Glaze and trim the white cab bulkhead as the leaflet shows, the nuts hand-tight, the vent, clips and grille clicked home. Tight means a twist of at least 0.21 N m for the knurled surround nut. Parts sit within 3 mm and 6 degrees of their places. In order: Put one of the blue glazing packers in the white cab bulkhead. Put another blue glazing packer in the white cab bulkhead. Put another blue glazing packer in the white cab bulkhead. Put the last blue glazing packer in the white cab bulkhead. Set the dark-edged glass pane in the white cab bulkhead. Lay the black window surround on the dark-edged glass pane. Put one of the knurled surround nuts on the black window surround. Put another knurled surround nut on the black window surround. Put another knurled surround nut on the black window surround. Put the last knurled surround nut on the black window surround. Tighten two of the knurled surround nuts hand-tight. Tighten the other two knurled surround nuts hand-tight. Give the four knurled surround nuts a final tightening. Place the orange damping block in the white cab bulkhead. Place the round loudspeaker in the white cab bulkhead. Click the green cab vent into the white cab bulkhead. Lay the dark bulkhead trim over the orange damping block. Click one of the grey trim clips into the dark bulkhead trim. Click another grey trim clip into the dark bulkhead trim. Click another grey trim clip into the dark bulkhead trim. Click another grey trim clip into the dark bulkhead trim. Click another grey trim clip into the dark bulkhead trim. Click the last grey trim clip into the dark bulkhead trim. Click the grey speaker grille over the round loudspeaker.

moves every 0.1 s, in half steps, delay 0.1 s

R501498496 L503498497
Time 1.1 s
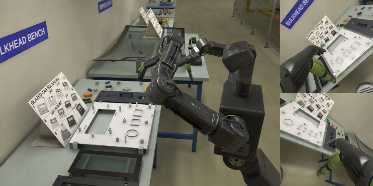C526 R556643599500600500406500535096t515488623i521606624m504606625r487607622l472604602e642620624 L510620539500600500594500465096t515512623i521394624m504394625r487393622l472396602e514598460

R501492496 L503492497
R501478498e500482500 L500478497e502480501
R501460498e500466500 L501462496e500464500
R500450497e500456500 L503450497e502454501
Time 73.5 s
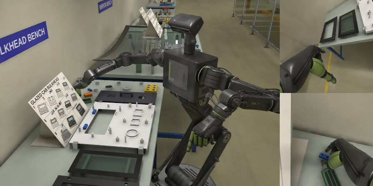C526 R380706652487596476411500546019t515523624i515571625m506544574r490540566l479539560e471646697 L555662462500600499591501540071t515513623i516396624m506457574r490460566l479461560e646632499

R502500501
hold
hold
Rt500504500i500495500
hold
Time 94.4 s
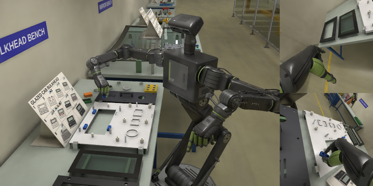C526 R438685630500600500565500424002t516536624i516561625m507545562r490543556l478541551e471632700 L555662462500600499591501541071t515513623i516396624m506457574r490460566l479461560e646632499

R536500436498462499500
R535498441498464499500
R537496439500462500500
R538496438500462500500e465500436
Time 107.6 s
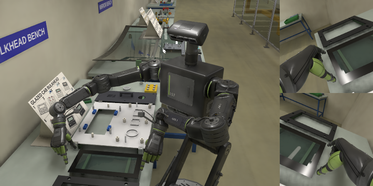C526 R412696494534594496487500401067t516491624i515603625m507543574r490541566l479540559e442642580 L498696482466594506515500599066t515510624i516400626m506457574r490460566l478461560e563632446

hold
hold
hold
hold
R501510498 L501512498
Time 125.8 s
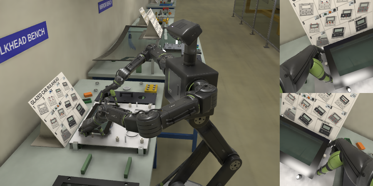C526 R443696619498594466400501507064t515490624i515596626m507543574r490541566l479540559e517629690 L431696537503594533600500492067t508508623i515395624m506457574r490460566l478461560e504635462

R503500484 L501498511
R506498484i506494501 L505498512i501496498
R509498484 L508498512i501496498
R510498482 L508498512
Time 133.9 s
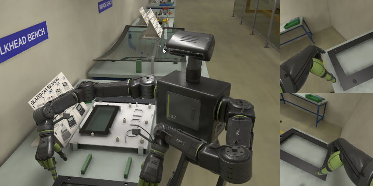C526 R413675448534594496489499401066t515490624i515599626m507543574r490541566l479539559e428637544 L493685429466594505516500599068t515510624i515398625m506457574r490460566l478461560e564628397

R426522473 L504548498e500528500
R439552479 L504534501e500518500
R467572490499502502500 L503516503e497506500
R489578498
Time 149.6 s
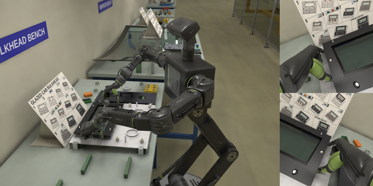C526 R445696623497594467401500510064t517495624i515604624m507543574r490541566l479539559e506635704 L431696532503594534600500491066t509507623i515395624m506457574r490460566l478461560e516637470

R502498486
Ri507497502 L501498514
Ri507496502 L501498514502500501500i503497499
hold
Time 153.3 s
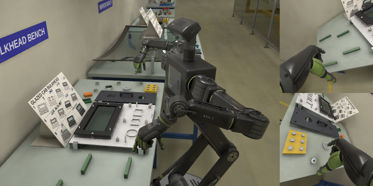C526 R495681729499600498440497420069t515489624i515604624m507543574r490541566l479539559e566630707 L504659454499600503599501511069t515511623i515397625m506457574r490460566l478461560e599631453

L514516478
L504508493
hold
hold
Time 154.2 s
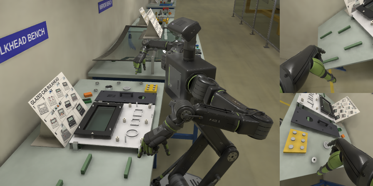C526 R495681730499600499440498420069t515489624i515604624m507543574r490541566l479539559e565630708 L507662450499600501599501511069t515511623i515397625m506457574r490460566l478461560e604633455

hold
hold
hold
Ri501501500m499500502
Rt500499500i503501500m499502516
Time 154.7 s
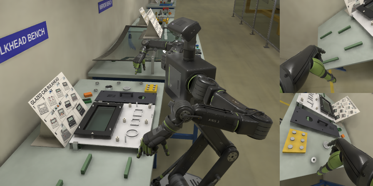C526 R495682730499600499440498420069t515489624i515604624m507543574r490541566l479539559e565630708 L507662450499600501599501511069t515511623i515397625m506457574r490460566l478461560e603633455

Ri506501500m498518538
Ri507501500m500549546
Rt500499500m501558532
Rm502540511
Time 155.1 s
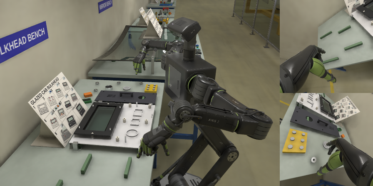C526 R495682730499600499440498420085t515489623i522603625m505575621r490541566l479539559e565630708 L507662450499600501599501511069t515511623i515397625m506457574r490460566l478461560e603633455

Rm501520501
hold
Rm500504500
R498504499t500511501i501493500m500493499
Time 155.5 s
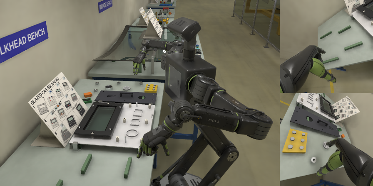C526 R495682730499600499440498420096t515488623i523604625m506606626r490541566l479539559e565630708 L507662450499600501599501511069t515511623i515397625m506457574r490460566l478461560e603633455

R504522498503504500500t500516501i501489500m500488499
R507542498504506498500t500515501i500489500m500488500
R504560498t500512500i500489500m500487501
R498570499t500514500i500488500m500487500
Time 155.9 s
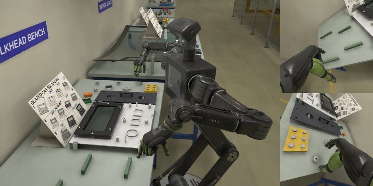C526 R496688730500600500438500421074t515504624i524592625m506593625r490541566l479539559e566631707 L507662450499600501599501511069t515511623i515397625m506457574r490460566l478461560e603633455

R498562499i500488500m500488500
R500542497t500505500i500495500m500494500
R500520497t500503500i500495500m500495500
Rt500502500i500498500m500498500
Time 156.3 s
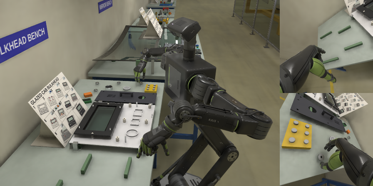C526 R496700730500600500438500421050t515515624i524580625m506580625r490541566l479539559e565636707 L506662450499600501599501511069t515511623i515397625m506457574r490460566l478461560e603633455

Rt501516497i499491499m500492498r500500498l500501498
Rt500506499i500496499m500496499r500500499l500501500
Rt499497500i500501500m500500501r500500501l500500501
Rm500503501
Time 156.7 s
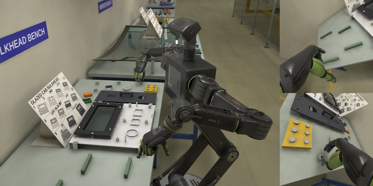C526 R496700730500600500438500421034t516525623i523573625m506574624r490541565l478540558e565636707 L507662450499600501599501511069t515511623i515397625m506457574r490460566l478461560e603633455

hold
hold
R500510500
R500522500
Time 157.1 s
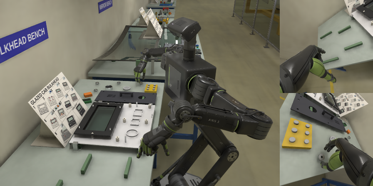C526 R496701730500600500438500421044t515517624i524577625m506577625r490540566l478539560e565636707 L507662450499600501599501511069t515511623i515397625m506457574r490460566l478461560e603633455

R497524500
R497522500
R498514499
R498508499
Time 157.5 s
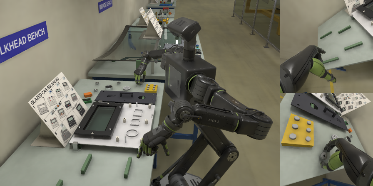C526 R496706730500600500438500421044t515517624i524577625m506577625r490540566l478539560e564638707 L507662450499600501599501511069t515511623i515397625m506457574r490460566l478461560e604633455

hold
hold
hold
Rt500512500i500488500m500488500
hold
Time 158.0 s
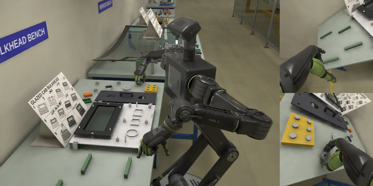C526 R496707730500600500438500421044t515518624i524576625m506577625r490540566l478539560e564639707 L507662450499600501599501511069t515511623i515397625m506457574r490460566l478461560e603633455

Rt500511500i500488500m500488500
Rt500509500m500495500
Rt501497500i500500499
Rt501505499i499496499m500498499r500500499l501500499
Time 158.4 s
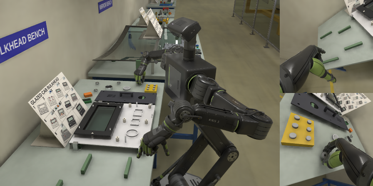C526 R496707730500600500438500421023t514527625i524566626m506565626r490540566l478539560e564639707 L507662450499600501599501511069t515511623i515397625m506457574r490460566l478461560e603633455

Rt502512496i499493498m500495497r500500497l501500497
Rt502518495i499491498m500493497
Rr500500497l501500497
Rt501517495i498489497m500493498r500500497l501500497
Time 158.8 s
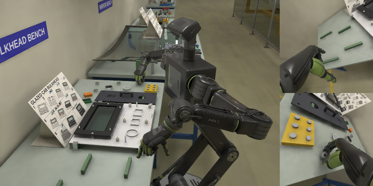C526 R496707730500600500438500421021t515528624i524565626m506563625r490540564l479539557e564639707 L507662450499600501599501511069t515511623i515397625m506457574r490460566l478461560e603633455

Rr500500497
Rr500500497l500500498
R498496499r500500497l500500498
R498492499
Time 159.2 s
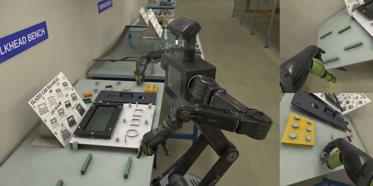C526 R496707730500600500438500421020t514528624i524565626m507563625r490540560l479539554e564639707 L507662450499600501599501511069t515511623i515397625m506457574r490460566l478461560e603633455

R498478499t503517495r500501497l500501498
R497454500
R494430492
R487412481
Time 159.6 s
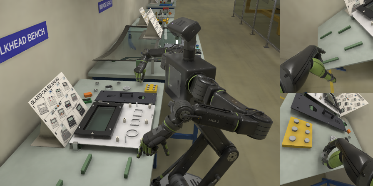C526 R496700730500600500438500421020t515528624i524565626m507563625r490541557l479540552e565637707 L507662450499600501599501511069t515511623i515397625m506457574r490460566l478461560e603633455

R473420458r499501499l500501499
R455450432498500499500
R441476415
R435490407r500502499l500501500
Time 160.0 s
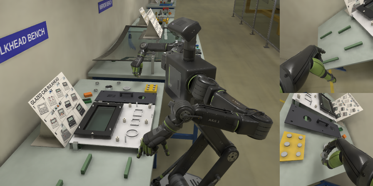C526 R489686719500600500438500421020t515528624i524565626m507563625r490542556l478541551e567631707 L507662450499600501599501511069t515511623i515397625m506457574r490460566l478461560e603633455

R436496406
R439498408
R439498408
R440498407
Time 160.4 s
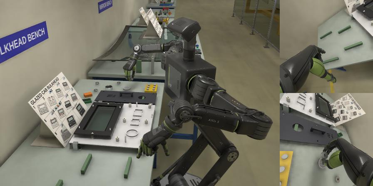C526 R476685699500600500438500421020t515528624i524565626m507563625r490543556l478542551e561629709 L506662450499600501599501511069t515511623i515397625m506457574r490460566l478461560e603633455

R442498405
R443500404
R444500402
R443500404
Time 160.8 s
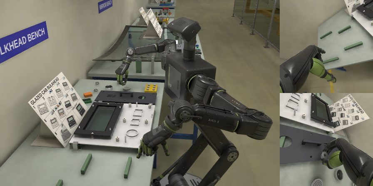C526 R463685678501600500438500421020t515528624i524565626m507563625r490543556l478542551e550627711 L506662450499600501599501511069t515511623i515397625m506457574r490460566l478461560e603633455

R443500404
R446498403
R449498403
R450498399 L500498500
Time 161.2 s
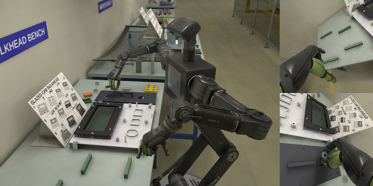C526 R451685657500600500438500421020t515528624i524565626m507563625r490543556l478542551e532627711 L506662450499600501599500511069t515511623i515397625m506457574r490460566l478461560e603633455

R454498400
R456498401
R456496401
R454498400
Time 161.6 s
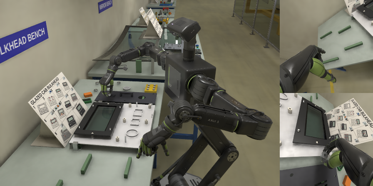C526 R440685635501600500438500421020t515528624i524565626m507563625r490543556l478542551e511630706 L506662450499600501599500511069t515511623i515397625m506457574r490460566l478461560e603633455

R454498397e405510445
R458498401e415502443
R460498402
R463500402
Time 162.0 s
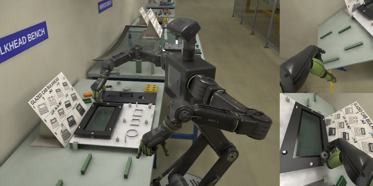C526 R430685612501600500438500421020t515528624i524565626m507563625r490543556l478542551e491633695 L506662450500600501599500511069t515511623i515397625m506457574r490460566l478461560e604633455

R464498401
R465496399
R468496396
R471498396e448502410
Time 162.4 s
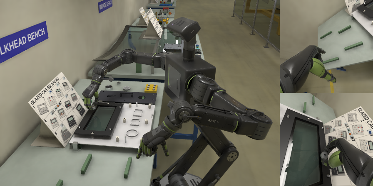C526 R422685589501600500438501421020t515528624i524565626m507563625r490543556l478542551e475635678 L506662450500600501599500511069t515511623i515397625m506457574r490460566l478461560e604633455

R471498399e453494404
R470496400
R470496403
R473498406
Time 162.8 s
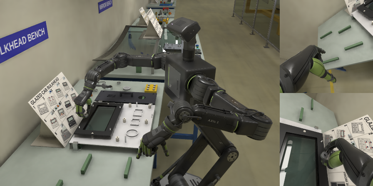C526 R415685566501600500438501421020t515528624i524565626m507563625r490543556l478542551e464634657 L506662450500600501599500511069t515511623i515397625m506457574r490460566l478461560e604633455

R478500421
R483500443
R489498470
R497498492
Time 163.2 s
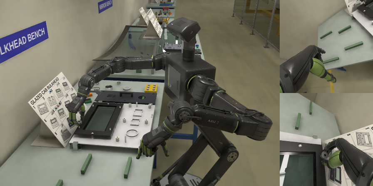C526 R411685550501600500438501421020t515528624i524565626m507563625r490543556l478542551e461635638 L506662450500600501599500511069t515511623i515397625m506457574r490460566l478461560e604633455

hold
hold
hold
R502498501
hold
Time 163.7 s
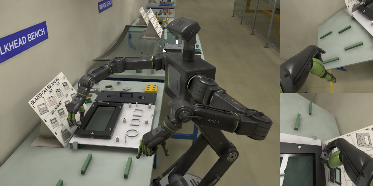C526 R410685550500600500438500421020t515528624i524565626m507563625r490543556l478542551e461635636 L506662450499600501599500511069t515511623i515397625m506457574r490460566l478461560e604633455

hold
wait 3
R503496505
R505496507
hold
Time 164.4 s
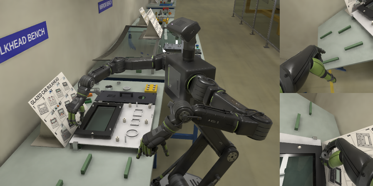C526 R410685550500600500438500421020t515528624i524565626m507563625r490543556l478542551e461635637 L506662450499600501599500511069t515511623i515397625m506457574r490460566l478461560e604633455

hold
R500498503
hold
R500500506
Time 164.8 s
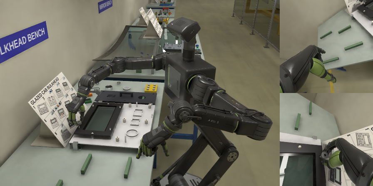C526 R410685550500600500438500421020t515528624i524565626m507563625r490543556l478542551e461635637 L506662450499600501599500511069t515511623i515397625m506457574r490460566l478461560e604633455

R502502507
R500506506
R500508503
R500508503
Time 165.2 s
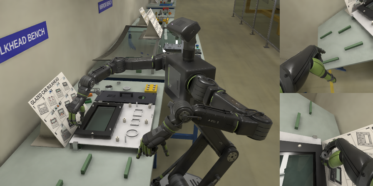C526 R410687551500600500438500421020t515528624i524565626m507563625r490543556l478542551e461636637 L506662450499600501599500511069t515511623i515397625m506457574r490460566l478461560e604633455

R500506500
hold
hold
R505498504
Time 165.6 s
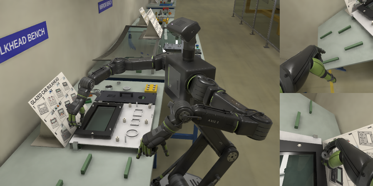C526 R410688550500600500438500421020t515528624i524565626m507563625r490543556l478542551e461637637 L506662450499600501599500511069t515511623i515397625m506457574r490460566l478461560e604633455

R502498507t501517495i499490497m499494498
R499500507
R496500505
R497500500
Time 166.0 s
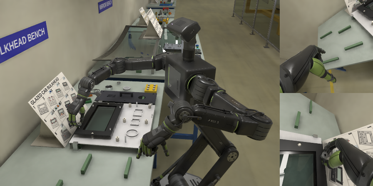C526 R410688551500600500438500421020t514529624i525565626m506563625r490543556l478542551e461637638 L506662450499600501599500511069t515511623i515397625m506457574r490460566l478461560e604633455

R501500498
R504500498
R504502501
R503504503
